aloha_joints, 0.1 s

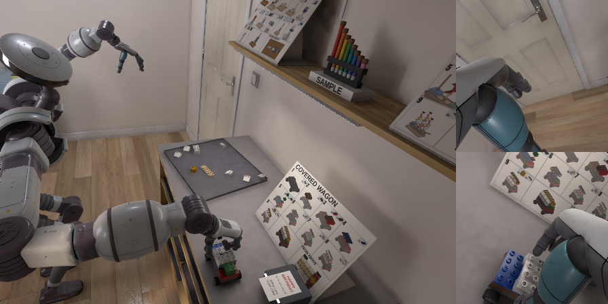R joints 141 97 -100 90 88 -58 0, 625 -774 83, 0 0 -100, 99 -12 0, 49, tips 21 10 153, 22 105 155, 8 54 93. L joints 138 85 -66 118 83 -94 40, 600 481 329, 0 0 -100, -98 -18 0, 119, tips 21 14 152, 30 -130 154, 6 -130 154. Torso joints 277. Camera 269 -1279 866, 46 71 -53, 87 -47 11
[2.414, 1.485, -1.148, 2.053, 1.447, -1.639, 0.698, 1.00, 0.021, 0.014, 0.152, 0.030, -0.130, 0.154, 0.006, -0.130, 0.154, 2.457, 1.699, -1.743, 1.573, 1.540, -1.007, -0.006, 0.41, 0.021, 0.010, 0.153, 0.022, 0.105, 0.155, 0.008, 0.054, 0.093, 0.277]

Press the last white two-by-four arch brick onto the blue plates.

[2.414, 1.485, -1.149, 2.053, 1.447, -1.639, 0.698, 1.00, 0.021, 0.014, 0.152, 0.030, -0.130, 0.154, 0.006, -0.130, 0.154, 2.462, 1.695, -1.713, 1.571, 1.539, -1.042, -0.004, 0.41, 0.022, 0.010, 0.153, 0.022, 0.105, 0.155, 0.008, 0.055, 0.092, 0.277]
